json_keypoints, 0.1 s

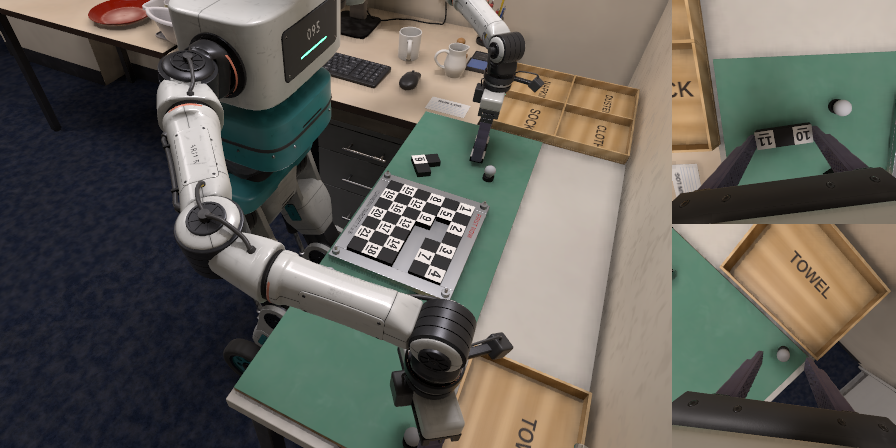R 562 -467 75, 0 0 -100, 57 -82 0, 76. L 457 305 37, -1 0 -100, 10 -100 0, 100. Base. Camera 586 -760 788, -32 62 -72, 89 45 -1
{"right": {"points": [562.0, -466.7, 195.0, 534.7, -427.7, 74.9, 589.5, -506.2, 75.0]}, "left": {"points": [458.2, 305.8, 157.0, 463.3, 245.4, 37.2, 451.6, 365.3, 36.8]}, "base": [0.0, 0.0, 0.000]}

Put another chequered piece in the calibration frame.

{"right": {"points": [561.9, -466.8, 195.0, 534.6, -427.7, 74.9, 589.4, -506.3, 75.1]}, "left": {"points": [457.8, 302.2, 177.0, 461.6, 244.7, 57.2, 452.5, 358.8, 56.8]}, "base": [-0.1, 0.0, 0.000]}
